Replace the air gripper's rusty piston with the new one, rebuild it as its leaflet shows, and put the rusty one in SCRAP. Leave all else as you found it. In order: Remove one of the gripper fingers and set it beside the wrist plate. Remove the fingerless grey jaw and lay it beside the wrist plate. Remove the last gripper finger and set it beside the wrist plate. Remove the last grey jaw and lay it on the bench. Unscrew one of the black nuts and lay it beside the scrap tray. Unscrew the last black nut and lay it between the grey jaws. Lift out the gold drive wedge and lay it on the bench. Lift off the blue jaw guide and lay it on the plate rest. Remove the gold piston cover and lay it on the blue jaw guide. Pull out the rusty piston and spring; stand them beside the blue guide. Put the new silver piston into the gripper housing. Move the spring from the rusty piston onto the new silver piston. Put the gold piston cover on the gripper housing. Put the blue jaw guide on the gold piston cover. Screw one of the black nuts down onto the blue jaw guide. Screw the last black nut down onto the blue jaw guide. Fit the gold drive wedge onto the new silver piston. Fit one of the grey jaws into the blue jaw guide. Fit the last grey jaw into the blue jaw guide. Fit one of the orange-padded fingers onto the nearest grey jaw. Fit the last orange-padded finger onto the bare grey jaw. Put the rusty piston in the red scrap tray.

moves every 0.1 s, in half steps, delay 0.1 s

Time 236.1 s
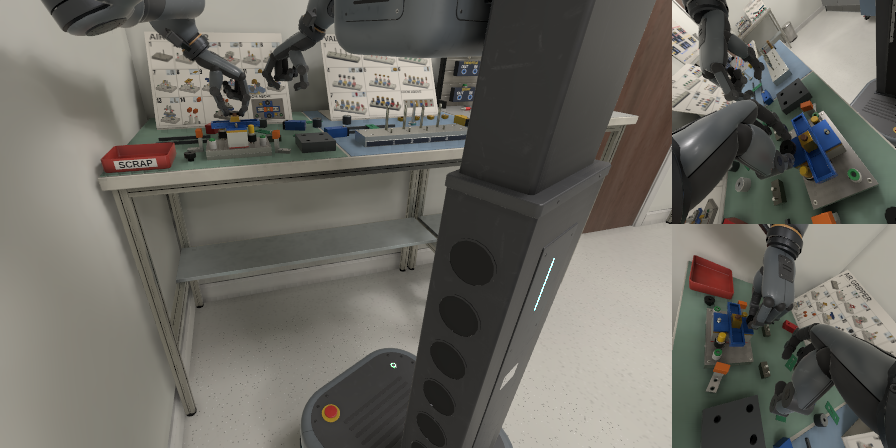C528 R471528481499600500408499540021t517521608i526572609m506544575r487540567e566435498 L438537468499600499416499446006t515468623i525434624m506456567r487459559e423486370

L497494499500396500500m500500497r500499498
L499492498502400499500e506516430
L500492500504432498500e512526456
L500492500503472501500m500499499r500499499
hold
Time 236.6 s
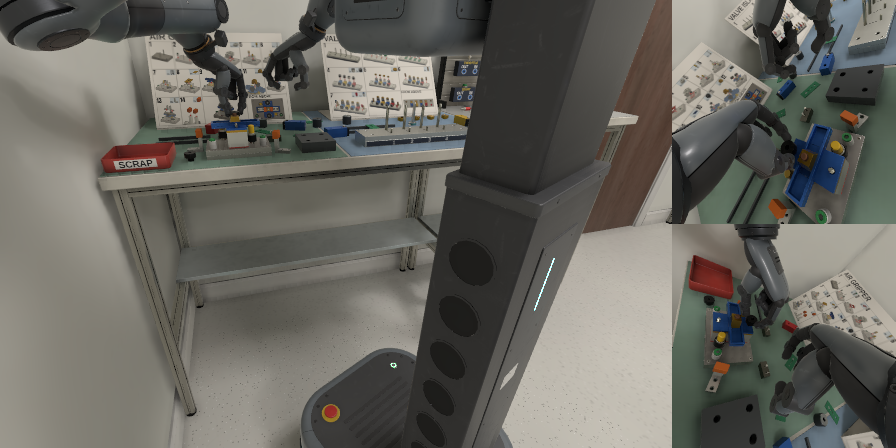C528 R471528481499600500408499540021t517521608i526572609m506544575r487540567e566435498 L438537468500600500469500405007t516468623i525434624m506456563r487458557e424490356

L499494503500500500500
hold
hold
hold
L498498501t503486496i499513496
L500500500500506500500t501494499i499505499
